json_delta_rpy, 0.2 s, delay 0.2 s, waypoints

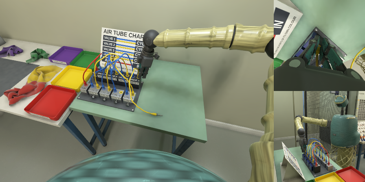R 722 -19 921, -3 18 -98, -98 -19 0, 12. Camera 127 1 1450, 66 1 -76, 2 -100 0

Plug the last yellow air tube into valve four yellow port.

{"arm": {"position": {"x": 0.3, "y": 0.9, "z": 3.8}, "rotation": {"roll": -0.8, "pitch": 0.2, "yaw": 0.2}, "grip": 0.00}}
